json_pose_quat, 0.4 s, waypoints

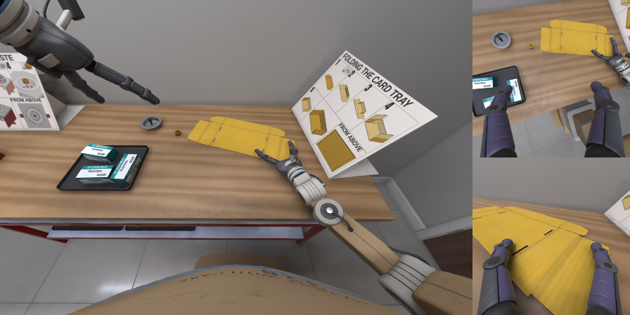R 541 -155 10, 93 31 -18, 31 -95 0, 126, tips 0 -73 147, 0 76 146. L 414 244 312, 37 -22 -90, -23 -96 13, 126, tips 0 75 146, 0 -74 147. Base. Head 0 52. Camera 96 1 509, 62 0 -79, 0 -100 0
{"right": {"position": [0.541, -0.155, 0.010], "rotation": [0.103, -0.759, -0.121, -0.631], "gripper": 0.126, "thumb": [0.000, -0.073, 0.147], "index": [0.000, 0.076, 0.146]}, "left": {"position": [0.414, 0.244, 0.312], "rotation": [0.091, 0.970, -0.102, 0.203], "gripper": 0.126, "thumb": [0.000, 0.075, 0.146], "index": [0.000, -0.074, 0.147]}, "base": [0.000, 0.000, 0.000], "head": [-0.001, 0.901]}

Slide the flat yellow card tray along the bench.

{"right": {"position": [0.485, -0.153, 0.006], "rotation": [0.107, -0.760, -0.128, -0.629], "thumb": [0.000, -0.076, 0.146], "index": [0.000, 0.075, 0.146]}, "left": {"position": [0.414, 0.245, 0.312], "rotation": [0.090, 0.970, -0.102, 0.204]}, "base": [0.000, -0.001, 0.001], "head": [-0.002, 0.897]}
